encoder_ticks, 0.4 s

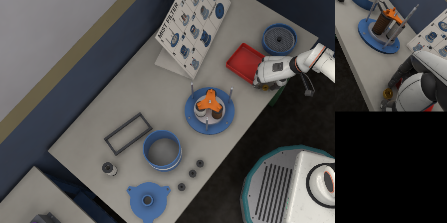R joints 64 8 126 38 55 -127, 375 -329 882, 2 -2 -100, 98 18 2, 18, tips 21 38 176, 22 95 178, 9 60 104, -14 58 93, -31 56 84. Torso joints 461. Camera 474 298 2308, 18 -27 -95, -95 -29 -9
2772,2136,3480,2486,2674,608,18,21,38,176,22,95,178,9,60,104,-14,58,93,-31,56,84,461

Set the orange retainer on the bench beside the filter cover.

2771,2135,3479,2484,2674,611,19,22,38,176,21,94,178,9,62,105,-14,57,93,-30,56,84,461
